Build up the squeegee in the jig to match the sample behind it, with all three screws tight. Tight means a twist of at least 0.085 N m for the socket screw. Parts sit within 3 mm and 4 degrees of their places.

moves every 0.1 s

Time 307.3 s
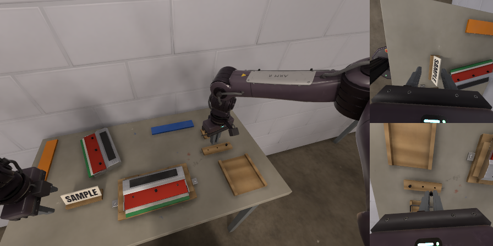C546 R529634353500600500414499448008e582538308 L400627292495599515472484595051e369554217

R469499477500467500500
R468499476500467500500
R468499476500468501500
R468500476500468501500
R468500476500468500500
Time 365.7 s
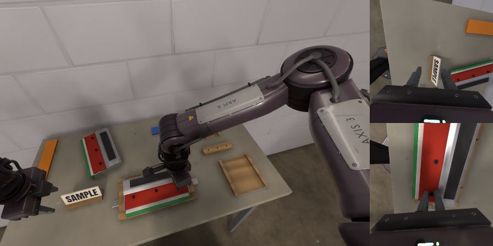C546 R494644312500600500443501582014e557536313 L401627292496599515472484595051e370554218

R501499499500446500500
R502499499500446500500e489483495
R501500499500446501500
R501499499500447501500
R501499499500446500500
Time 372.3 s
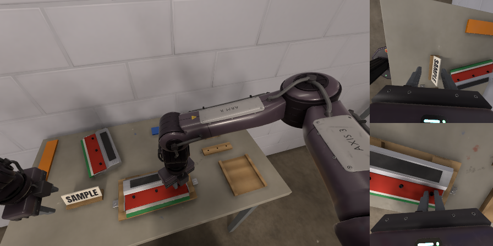C546 R494645312501600500574500567014e562548314 L401627292495599515472484595051e370554218

R501499499500446501500
R501500498500446500500e494485499
R501500499500446500500
R501499499500446500500
R501499499500446500500e492484498
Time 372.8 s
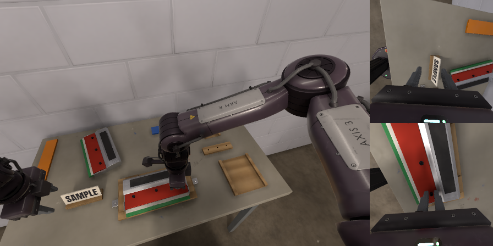C546 R494644312500600500481500598014e559540313 L401626292495599515472484595051e370554218

R501499499500446500500
R501499500500446500500
R501499499500446500500e492485497
R501499499500446501500
R502499499500446501500e490484495
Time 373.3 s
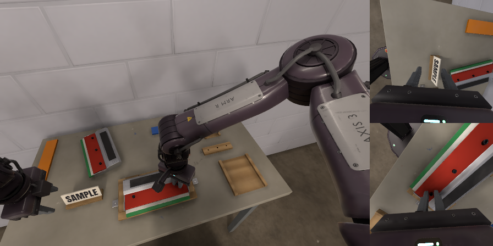C546 R494644312500600500406500534014e555531312 L401627292496599515472484595051e370554218

R502500499500446500500
R501499499500446500500
R500499499500446500500
R501499499500446501500
R501500499500446501500e495494497
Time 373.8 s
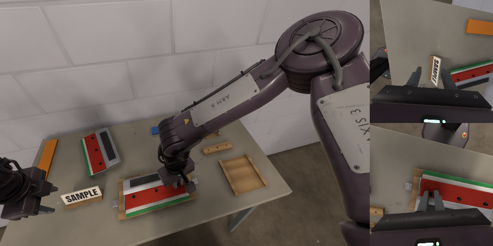C546 R494644312500600500423500437014e549523309 L401627292496599515472484595051e370554218

R502500499500446500500e500502501
R502499500500446500500e500502501
R501499500500446500500e498500500
R500499499500446500500e498501500
R500499498500446500500e498499500
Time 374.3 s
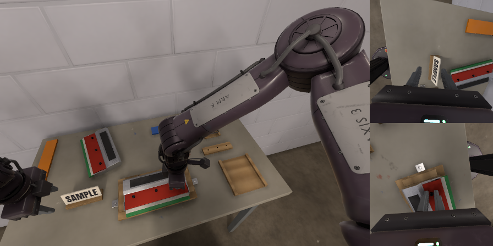C546 R494644312501600500515500401014e549523309 L401627292495599515472484595051e370554218

R501500499500446501500e499500500
R502500499500446500500e499500500
R502499499500446500500e499501500
R501499499500446500500
R501500499500450500500
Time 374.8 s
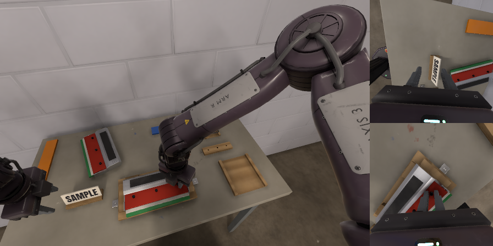C546 R494644312500600500592500462014e547522308 L401627292495599515472484595051e370554218

R501499499500469500500
hold
hold
R501500499500500500487
hold
